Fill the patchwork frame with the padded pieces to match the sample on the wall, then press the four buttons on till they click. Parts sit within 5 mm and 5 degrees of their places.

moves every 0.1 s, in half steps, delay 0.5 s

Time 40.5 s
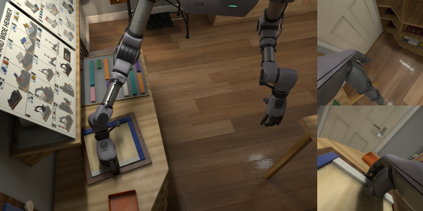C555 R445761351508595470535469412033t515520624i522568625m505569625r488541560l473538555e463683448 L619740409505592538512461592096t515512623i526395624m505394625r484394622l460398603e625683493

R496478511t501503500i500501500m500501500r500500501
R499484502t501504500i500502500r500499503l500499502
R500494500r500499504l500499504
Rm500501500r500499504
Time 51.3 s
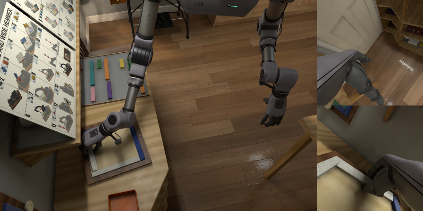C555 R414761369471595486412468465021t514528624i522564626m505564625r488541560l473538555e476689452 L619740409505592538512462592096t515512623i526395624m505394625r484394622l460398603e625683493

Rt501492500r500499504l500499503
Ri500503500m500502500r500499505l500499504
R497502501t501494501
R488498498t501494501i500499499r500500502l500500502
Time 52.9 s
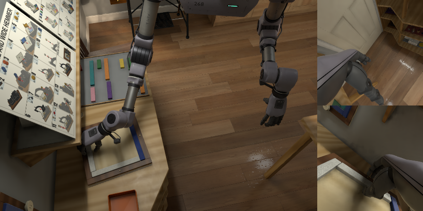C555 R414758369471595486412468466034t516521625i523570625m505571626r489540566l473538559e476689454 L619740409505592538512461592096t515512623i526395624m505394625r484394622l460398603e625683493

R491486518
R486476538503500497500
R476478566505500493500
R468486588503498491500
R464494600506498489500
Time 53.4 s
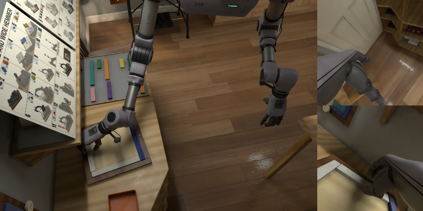C555 R414757369471595486412468466032t515523625i523570625m505571626r489540566l473538559e476689455 L619740409505592538512462592096t515512623i526395624m505394625r484394622l460398603e625683493

R464498600506498489500
R464500593505500491500
R466500588505500491500
R475500570503500492500
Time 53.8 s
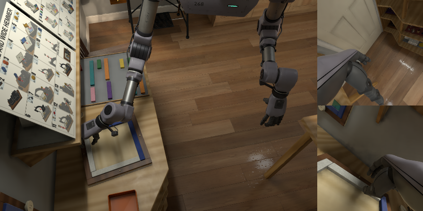C555 R411753377474596487411471465032t515523625i523570625m505571626r489540566l473538559e474690464 L619740409505592538512462592096t515512623i526395624m505394625r484394622l460398603e625683493

R482500549502500494500
R491500524
R497500508
hold
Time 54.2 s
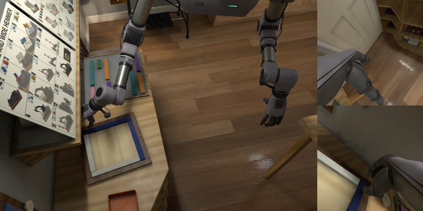C555 R403752398481598491410479463032t515523625i523570625m505571626r489540566l473538559e464686485 L619740409505592538512461592096t515512623i526395624m505394625r484394622l460398603e625683493

hold
B499500498
B493503489
B482508472
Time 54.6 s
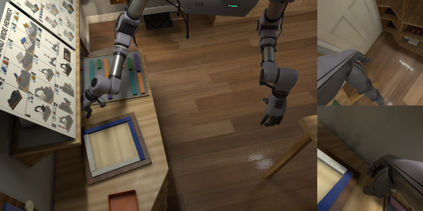C555 R399752410485599492409483463032t515523625i523570625m505571626r489540566l473538559e457681494 L619740409505592538512461592096t515512623i526395624m505394625r484394622l460398603e625683493

B472513456
B467515448
B470513452
R499498497500500500500 B479509466
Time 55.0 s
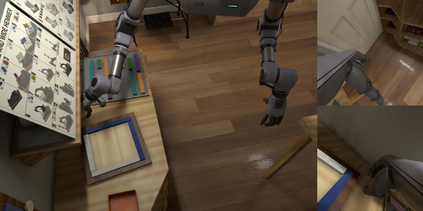C555 R399752410485599492409483463032t515523625i523570625m505571626r489540566l473538559e457681495 L619740409505592538512462592096t515512623i526395624m505394625r484394622l460398603e625683493

B491504485
hold
hold
hold
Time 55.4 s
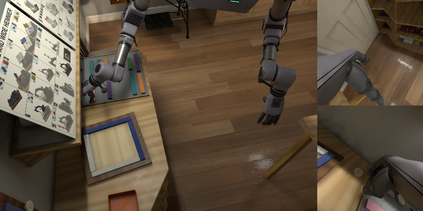C555 R399753438485599494405484474032t515523625i523570625m505571626r489540566l473538559e467681515 L617740411510592537523461589096t515512623i526395624m505394625r484394622l460398603e633684494

hold
hold
hold
R497500520501500498500
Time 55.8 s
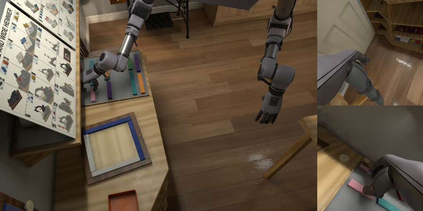C555 R400752453484599495403484480032t515523625i523570625m505571626r489540566l473538559e473681526 L617740412512592537528461588096t515512623i526395624m505394625r484394622l460398603e637683494

R493500542501500496500
R487500565503500492500
R487500578501500492500
R486500586503498491500
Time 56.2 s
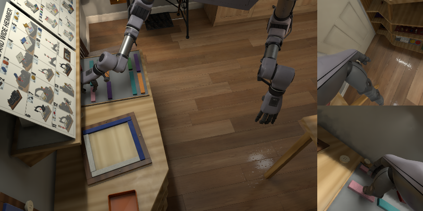C555 R400752453484599495403484480032t515523625i523570625m505571626r489540566l473538559e472681526 L616740412512592537528462588096t515512623i526395624m505394625r484394622l460398603e637683494

R486500586503498491500
R485500584501500490500
R487502584503500491500
R488504576503500492500
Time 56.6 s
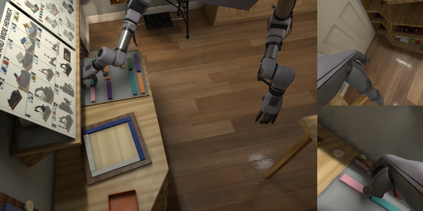C555 R399752463488599496403488479032t515523625i523570625m505571626r489540566l473538559e469676532 L617740412512592537528462588096t515512623i526395624m505394625r484394622l460398603e637683494

R490506564502500494500
R491510548502500494500
R495510532
R496508516
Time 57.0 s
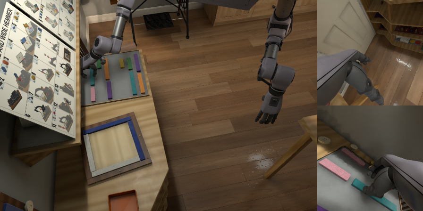C555 R396753482495600498402495479032t515523625i523570625m505571626r489540566l473538559e461663545 L616740412512592537528461588096t515512623i526395624m505394625r484394622l460398603e638683494

R499508508
hold
hold
hold
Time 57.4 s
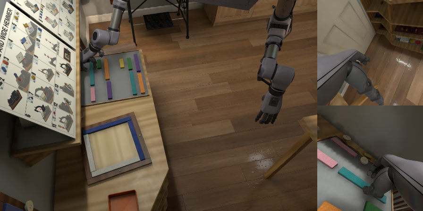C555 R394754495500600500402500478032t515523625i523570625m505571626r489540566l473538559e457654550 L616740412512592537528461588096t515512623i526395624m505394625r484394622l460398603e637683494

hold
hold
R499520497
R499538497501500498500
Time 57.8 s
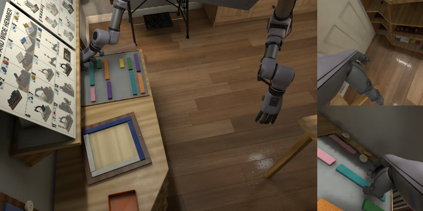C555 R393756497500600500402500478032t515523625i523570625m505571626r489540566l473538559e458654550 L616740412512592537528462588096t515512623i526395624m505394625r484394622l460398603e637683494

R503536497
R500522500
R499512502
R500504500
hold
Rt500502500i500499500m500498500
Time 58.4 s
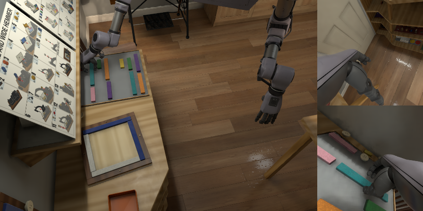C555 R393760497500600500402500478032t515523625i523570625m505571626r489540566l473538559e460659548 L617740412512592537528462588096t515512623i526395624m505394625r484394622l460398603e637683494

Rt500506500i500496500m500494500
hold
Rt500505500i500496500m500494500
Rt500505500i500496500m500494500
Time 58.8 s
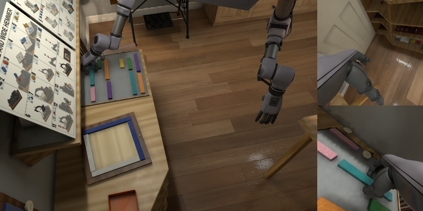C555 R393763497501600500402501478032t515523625i523570625m505571626r489540566l473538559e462663546 L617740412512592537528462588096t515512623i526395624m505394625r484394622l460398603e637683494

Rt500500499i500496500m500499499
R500496500t500502499i500501500m500498499
R501476498500498500500t501508498i500499499m500496498r500500499l500500499
R503454491500494500500r500500497l500500498
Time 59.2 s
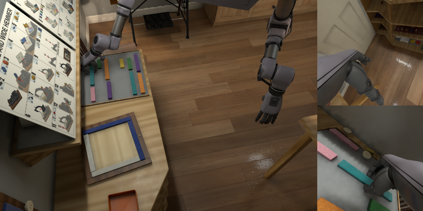C555 R393763496500600500402501478023t515528625i522567625m505566626r489540566l473538559e462663546 L616740412512592537528462588096t515512623i526395624m505394625r484394622l460398603e637683494

R512454466501482496500t501507499l500500497
R524464439504470495500t500506499r500500497
R529480425505466493500i500497500r500500497l500500498
R527492425505464493500l500501498
R528498423504464495500
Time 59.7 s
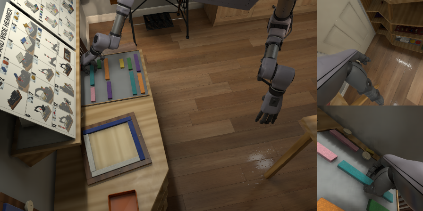C555 R393760496500600500402500478021t515528624i522565625m505564626r489540566l473538559e461660547 L617740412512592537528462588096t515512623i526395624m505394625r484394622l460398603e637683494

R528500421506464496500r500501499
R528500423506462496500
R527500425506462496500
R529500425506464496500
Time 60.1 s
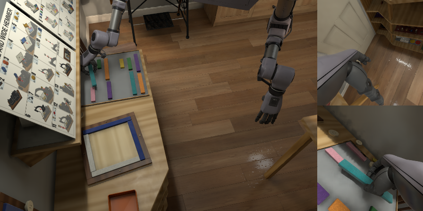C555 R398753485503600503408504460021t515529625i522566625m505564626r489540562l473538556e456654548 L616740412512592537528461588096t515512623i526395624m505394625r484394622l460398603e637683494

R530500423508464496500
R530498423508464496500
R528498423507462498500
R527500425507462498500
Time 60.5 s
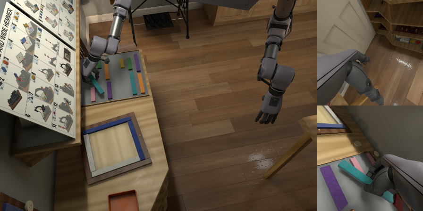C555 R404752468505600508423509436021t515529625i522565625m505564626r488541560l473538555e458662541 L617740412512592537528462588096t515512623i526395624m505394625r484394622l460398603e637683494

R529500425507464498500
R529498425506464500500
R529500425508464501500
R530500423508464501500
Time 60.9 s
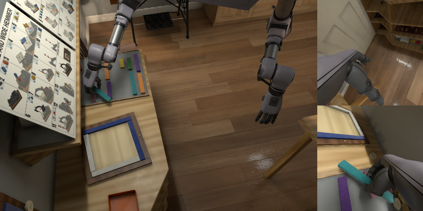C555 R411752452505599515444515419021t515529625i522565625m505564626r488541560l473538555e460672530 L617740412512592537528462588096t515512623i526395624m505394625r484394622l460398603e637683494

R530500423508464501500
R529500425508462501500
R528500427506464500500
R528500427506464502500
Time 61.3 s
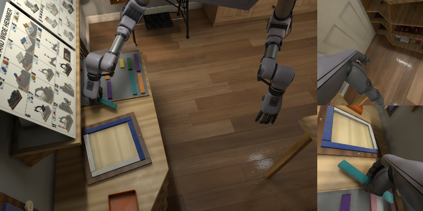C555 R417752436501598521469520407021t515529625i522565625m505564626r488541560l473538555e464680515 L616740412512592537528462588096t515512623i526395624m505394625r484394622l460398603e637683494

R531500426507464505500
R528500434505468504500
R523502442506472502500
R515504459504480501500
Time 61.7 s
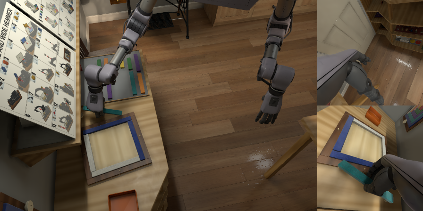C555 R423753419493596526496526403021t515529625i522565625m505564626r488541560l473538555e470685496 L617740412512592537528462588096t515512623i526395624m505394625r484394622l460398603e637683494

R513502469501486503500
R508504484501490503500
R503504492
hold
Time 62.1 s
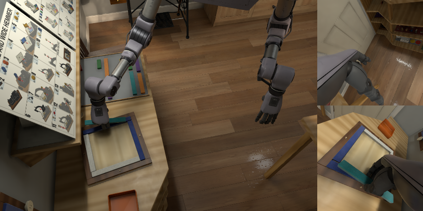C555 R429753403485595527520530407021t515529625i522565625m505564626r488541560l473538555e475685477 L617740412512592537528462588096t515512623i526395624m505394625r484394622l460398603e637683494

R501500498
hold
hold
R498502499502498494500
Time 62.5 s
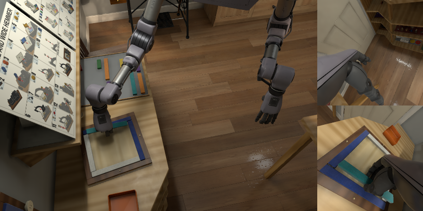C555 R432753397480594527531533411021t515529625i522565625m505564626r488541560l473538555e477683468 L617740412512592537528462588096t515512623i526395624m505394625r484394622l460398603e637683494

R498508499503498491500
R496514499502498494500
R499518502
R503518503500498500500
R503514503500498500500
